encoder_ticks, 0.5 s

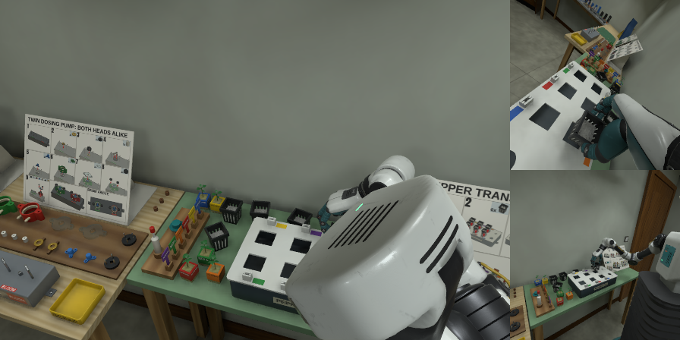R joints 16 42 115 64 -89 -20, 457 -308 170, 0 0 -100, 72 69 0, 51, tips 15 13 124, 24 79 125, 6 79 125, -10 42 56, -22 42 51. Torso joints 424. Base. Camera -149 195 997, 71 -33 -63, -46 -89 -6
2233,2523,3357,2780,1035,1823,51,15,13,124,24,79,125,6,79,125,-10,42,56,-22,42,51,424,0,0,2048

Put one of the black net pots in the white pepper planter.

2215,2504,3352,2751,1045,1811,36,16,28,123,23,71,125,6,71,124,-10,42,56,-21,42,51,424,0,0,2048
